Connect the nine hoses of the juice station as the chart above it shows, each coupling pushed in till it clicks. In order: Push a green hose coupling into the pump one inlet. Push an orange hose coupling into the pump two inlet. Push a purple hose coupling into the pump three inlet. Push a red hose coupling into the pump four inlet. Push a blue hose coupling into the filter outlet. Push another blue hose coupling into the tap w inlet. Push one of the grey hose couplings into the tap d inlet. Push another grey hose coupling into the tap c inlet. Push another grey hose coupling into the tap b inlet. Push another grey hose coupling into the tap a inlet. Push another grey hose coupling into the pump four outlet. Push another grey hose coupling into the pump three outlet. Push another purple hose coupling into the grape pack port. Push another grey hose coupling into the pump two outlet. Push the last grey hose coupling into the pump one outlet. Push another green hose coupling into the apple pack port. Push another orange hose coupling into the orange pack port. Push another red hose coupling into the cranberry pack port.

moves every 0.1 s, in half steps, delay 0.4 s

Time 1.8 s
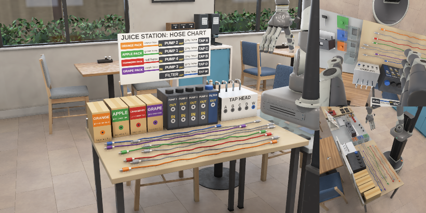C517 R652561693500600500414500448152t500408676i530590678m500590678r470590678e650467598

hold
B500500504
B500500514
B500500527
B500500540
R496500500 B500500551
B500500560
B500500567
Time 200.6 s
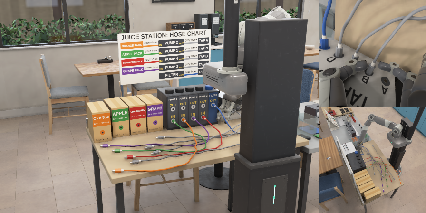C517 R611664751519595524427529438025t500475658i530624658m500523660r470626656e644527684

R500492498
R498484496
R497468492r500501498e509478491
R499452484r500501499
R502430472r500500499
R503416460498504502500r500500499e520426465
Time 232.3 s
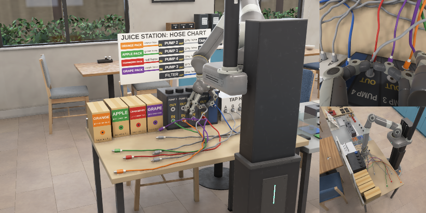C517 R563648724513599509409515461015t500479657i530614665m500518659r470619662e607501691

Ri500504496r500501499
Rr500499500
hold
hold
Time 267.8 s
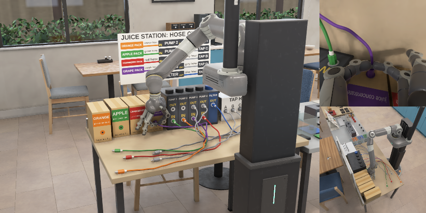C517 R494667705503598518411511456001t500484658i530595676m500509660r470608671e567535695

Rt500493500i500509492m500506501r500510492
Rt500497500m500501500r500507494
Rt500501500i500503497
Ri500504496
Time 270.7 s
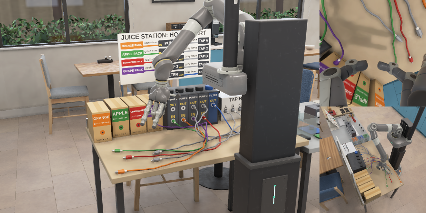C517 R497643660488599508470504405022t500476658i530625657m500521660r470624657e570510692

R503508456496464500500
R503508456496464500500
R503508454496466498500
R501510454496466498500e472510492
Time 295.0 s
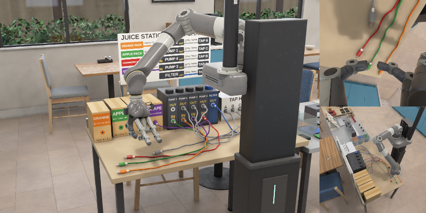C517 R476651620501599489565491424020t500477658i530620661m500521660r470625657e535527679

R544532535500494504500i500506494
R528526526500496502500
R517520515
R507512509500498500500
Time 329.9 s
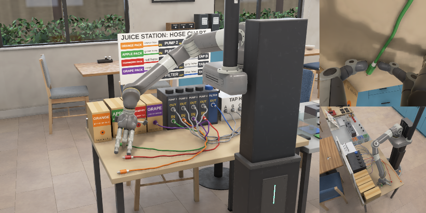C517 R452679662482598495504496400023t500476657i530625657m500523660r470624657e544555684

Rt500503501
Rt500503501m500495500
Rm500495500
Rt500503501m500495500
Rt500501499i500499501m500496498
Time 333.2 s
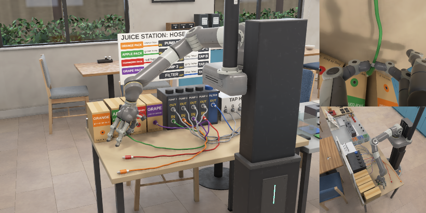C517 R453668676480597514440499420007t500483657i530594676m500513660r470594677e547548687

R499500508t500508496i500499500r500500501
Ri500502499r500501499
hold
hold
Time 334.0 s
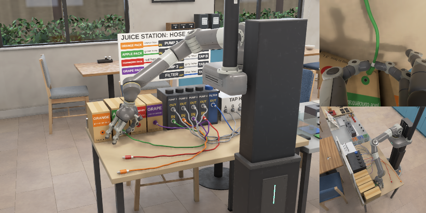C517 R451670682481597518430499429008t500482658i530593677m500514661r470593677e547550686

R495494510496500496500m500482489
R495502508t500509495i500499500m500484491r500499500
R496504506t500511494m500482489
R495502508
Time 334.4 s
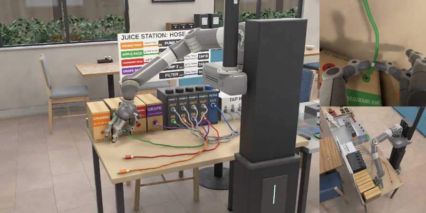C517 R451667684484597516429500429008t500482658i530594676m500514661r470594676e546549686

R495498508504498504500t500508496m500485492
R494498506506498506500
R494496506507496509500t500509495i500501500m500484491r500501500
R492494503509494511500t500511494m500481489
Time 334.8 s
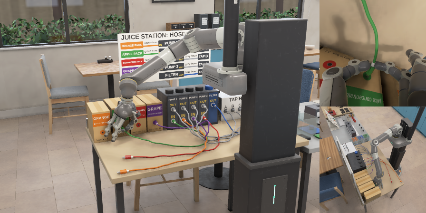C517 R450668686485598514430500429008t500482658i530593677m500514661r470593676e545550685

R492492503509494511500t500513493m500479487
R492492503509494509500t500516491m500477485
Rt500518489m500475483
R490494499t500520488m500473481
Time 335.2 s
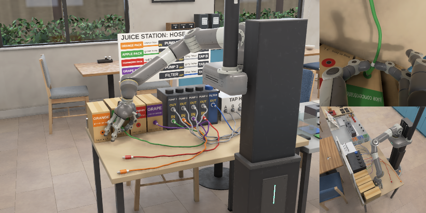C517 R449667687480596518431500427008t500482658i530594676m500513661r470594676e546549686

hold
hold
R490492499
R488492501
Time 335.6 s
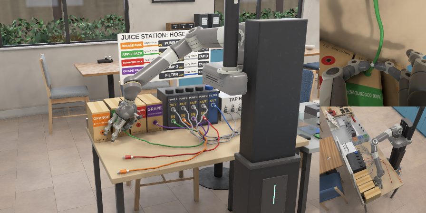C517 R449667687476594522433500426008t500481659i530594676m500512660r470594676e547548687

R484490503
R484490505
R483490509
R485490513
R485492515
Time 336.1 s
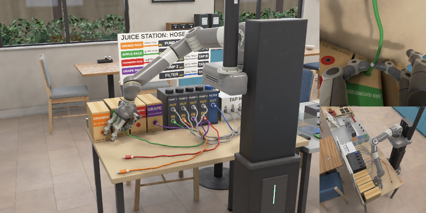C517 R448667687476595522432500426008t500481659i530594676m500512660r470594676e546548686

R483492517
hold
hold
R485492515
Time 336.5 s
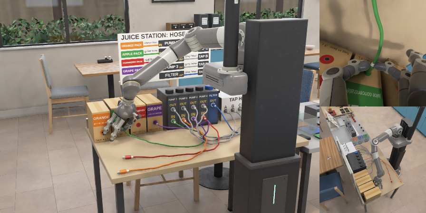C517 R448667687476595522432500426008t500481659i530594676m500512660r470594676e546548686

hold
R483490515
R481490515
R479490513
R477490512e498506498
Re498504498
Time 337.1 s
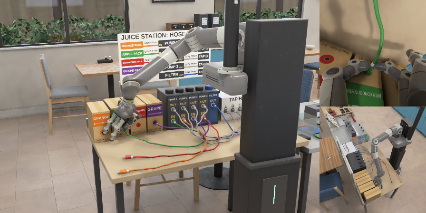C517 R448667687476595522432500426008t500481659i530594676m500512660r470594676e546548686

hold
hold
hold
R481490515
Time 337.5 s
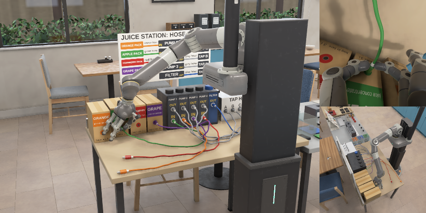C517 R447667687476595522432500427008t500481659i530594676m500512660r470594676e546549686

R479488515
hold
R481486517
R483488517
R483490517
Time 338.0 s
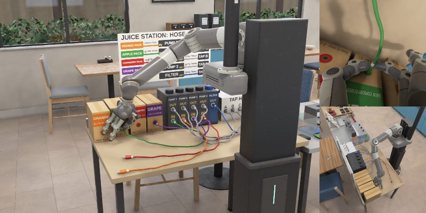C517 R446667687476595522432500427008t500481659i530594676m500512660r470594676e545549685

R485494517
R489496519
R491496519502496502500
R493496520
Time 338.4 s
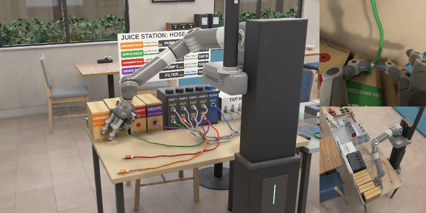C517 R445667687476595522432500427008t500481659i530594676m500513660r470594676e545549685

R494492522
R492490522
R491490519
R489492519
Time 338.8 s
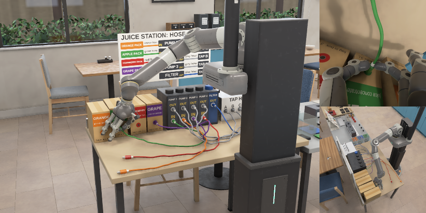C517 R445667687475594522432499426008t500481659i530594676m500513660r470594676e545549685

hold
R489492519
hold
hold
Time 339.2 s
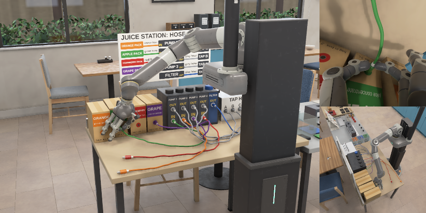C517 R446667687476595522432499426008t500482659i530594676m500513660r470594676e545549685

R491494513t500517489m500475484
R493496508t500515491m500478487
R495498508t500514492m500480489
R493498508t500513492m500482490
Rt500512493m500483491
Rt500511493m500484491
Rm500484492
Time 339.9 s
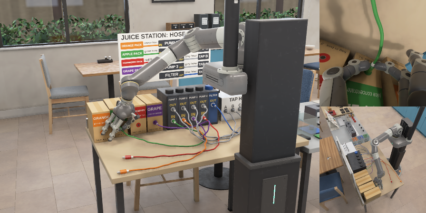C517 R445667687475594522432500426008t500481660i530594676m500513660r470594676e545549685

Rt500511494
Rm500485492
Rt500511494
Rt500510494r500501500
R496498504t500508495i500508496m500490494r500508496
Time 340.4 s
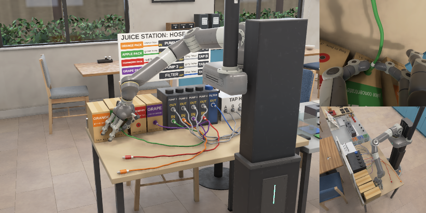C517 R445667687475594522433500426009t500481660i530594676m500513661r470594676e545549685

R496500502500500500500t500503497i500519489m500498497r500520489
Rt500500498i500522486m500503499r500522487
Ri500516489m500504500r500516489
R498498500500502500500t500500499i500512491m500503500r500512490
R498498500500506498500r500508493
R498498498498508498500i500505496
R498498498498508498500t500501499i500504497m500499500
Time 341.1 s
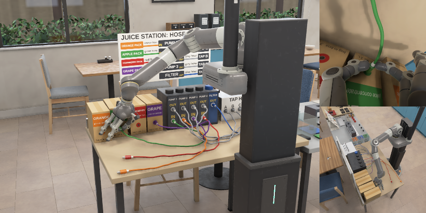C517 R445667687475594522432499427013t500480659i530613665m500516660r470615665e545549685

Rm500499500
hold
hold
R500500498t500502499
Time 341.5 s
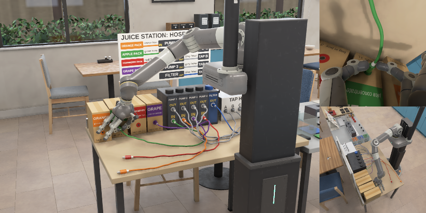C517 R445667687477595523429500430015t500479658i530623658m500518660r470624657e543549684

R498502496t500501499m500496500
Rm500495500
Rt500501500m500495500
Rt500503499i500499501m500498499
Rt500507497i500496504m500493495r500495504
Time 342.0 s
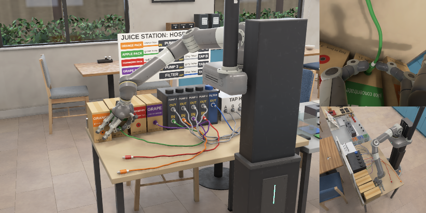C517 R445667687478595523428500431014t500479658i530625656m500517660r470624657e543549684

Rt500510495i500493506m500488492r500493506
R500500500t500511495i500491507m500487493r500492506
Rt500510495i500490508r500492506
Ri500494505r500492506
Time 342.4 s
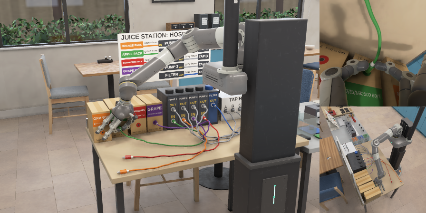C517 R445667686478595523428500431012t500478659i530625657m500514661r470624657e543549684

Ri500497502r500492505
Rt500510495i500498501r500492505
Ri500498501r500492505
R498498502i500496502r500492505
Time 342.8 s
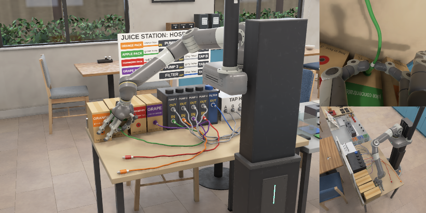C517 R445667686478595523428500431010t500480658i530611668m500513659r470614665e543549684

R496498504i500495503r500492504
R494498506i500495503r500493504
R493498510i500495503r500494503e500508500
R493498514
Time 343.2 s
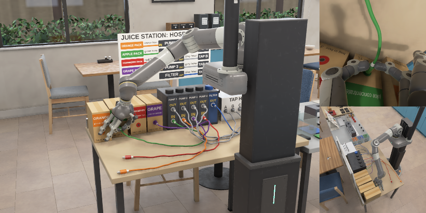C517 R445667686478595523428500431010t500480658i530608670m500513659r470605671e543549684

R491498515
R491496519
R488496521
hold
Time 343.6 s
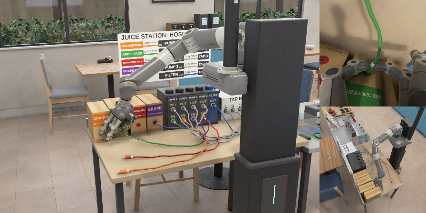C517 R445667686478595522428500431010t500480658i530602673m500513659r470599674e543550684

R491496517
hold
hold
R495498508t500509495i500502499m500489494r500498501
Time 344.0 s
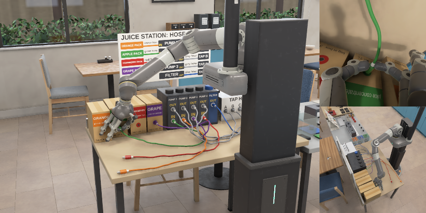C517 R444667687478595522428500430010t500480658i530601674m500513659r470600674e543551684

R500498502502500502500t500506497i500511493m500494497r500506497
R502498500t500502499i500514491m500501500r500513492
R500498500t500501500i500519486m500503501r500522485
Ri500515488m500503500r500516489
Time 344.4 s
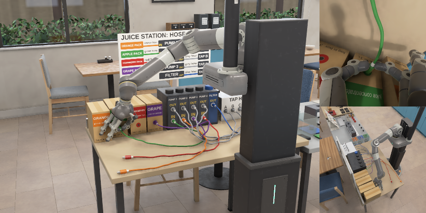C517 R444667687478595522429500430010t500480658i530601674m500513659r470600674e543550684

R498500498t500501499m500502500r500512491
hold
hold
hold
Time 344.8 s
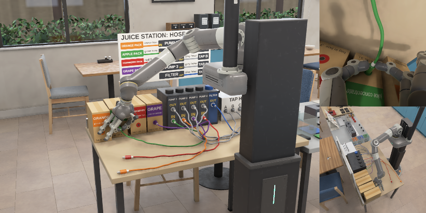C517 R445667687477595523429500430013t500480659i530620661m500516660r470620661e544550685

Rt500502499m500498499
Rt500504498i500497503m500494497r500499500
Rt500507496i500493506m500490495r500496504
Rt500509495i500493506m500488493r500493506
R500498500i500492506m500488494r500492506
Rt500510496i500492506r500492506
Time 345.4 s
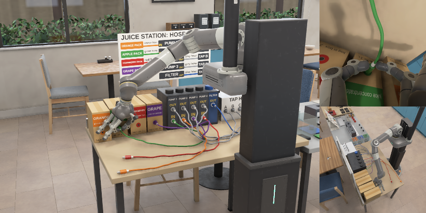C517 R445667687477595523429500430013t500480658i530624657m500517660r470623658e543550684

Ri500492506r500494505
Ri500492505r500494504
Ri500492505r500497502
Ri500492505m500490495
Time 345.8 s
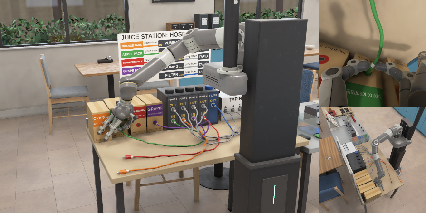C517 R445667687477595523429500430010t500480658i530614665m500514658r470613667e543550684

Rt500509496i500492504
Rt500508496i500497502m500491496r500504497
R498500500500498500500t500505497i500509494m500495498r500514490
Rt500502499i500516490m500500501r500520484
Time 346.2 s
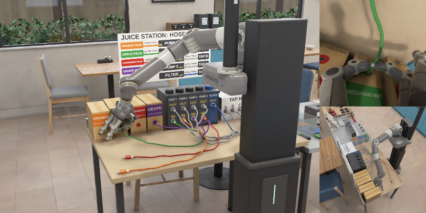C517 R445667687477595523429500430010t500481658i530606671m500514659r470606672e543550684

Rt500501500i500516489m500502501r500515488
R498498502t500501499i500515489
R498498506i500510492r500505496
R497500510t500502499
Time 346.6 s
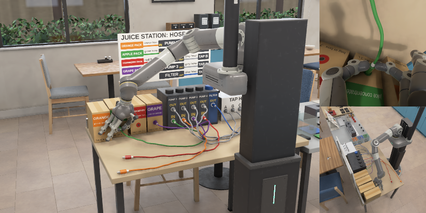C517 R445667687477595522429499429011t500481658i530609669m500515660r470615665e544550684

R495500512r500505496
R495500514t500502499
R493500516
R493498516500498500500t500502499
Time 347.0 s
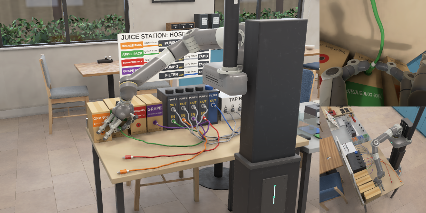C517 R445667687477595522429499429013t500480658i530624658m500517660r470621660e543550684

R493498516r500502498
Rt500502499m500498500
hold
Rm500498499
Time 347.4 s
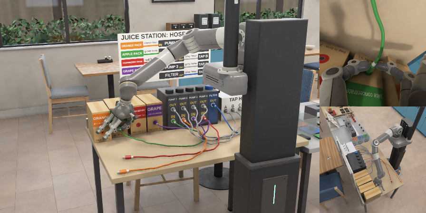C517 R445667688477595523428500430013t500481658i530625657m500517660r470623659e543550684

R495500510t500500499m500500499
R498500502
R500500498504496502500
R502500498509498509500t500500499e512502507
R500500498515500515500t500503498i500499501m500496498r500501499
R500500498517502517500t500507497i500495504m500491496r500498502
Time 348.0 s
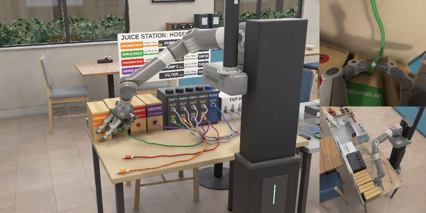C517 R444667687477595523429500430014t500481658i530625657m500518660r470623659e543550684

R500498498513502513500t500510495i500492507m500486493r500494505
Ri500492506r500491507
R498498498502500502500t500510495i500492506r500491507
Rt500509496i500492506m500491496r500494504
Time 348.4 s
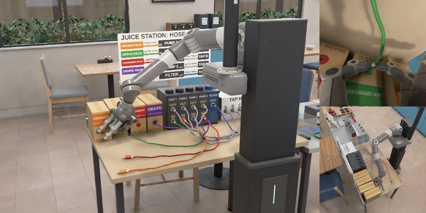C517 R445667687470590531428500430013t500480658i530624657m500517659r470622659e544550685

Ri500492505m500493497
Rt500508497i500492505m500494498r500498501
Rt500507497i500493504m500495498r500495503
Rt500506497i500498501m500496498r500498501
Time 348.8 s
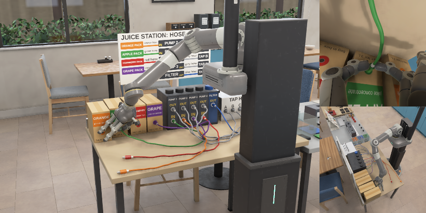C517 R445667687467587535427500431010t500480658i530613667m500514658r470610669e545550685

Rt500504497i500508495m500498499r500506495
R498496500t500502499i500516489m500501501r500514490
Rt500501499i500516489m500502501r500515489
Rt500502499i500512490r500512491
Rt500502498
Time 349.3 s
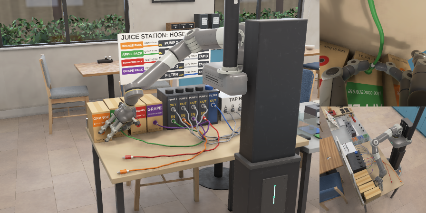C517 R445667687467587535427500431011t500480659i530605671m500515659r470607671e545550685

R498498502t500503498
R496498506i500504496
R495498508r500502498
R495498510t500504498
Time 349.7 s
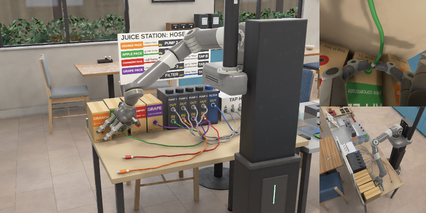C517 R445667687466587535428500431013t500480659i530622660m500516660r470622659e545550685

R495498514i500503497
R495498516m500499500
R493498518t500504498m500498500r500503497
R490496521i500503497
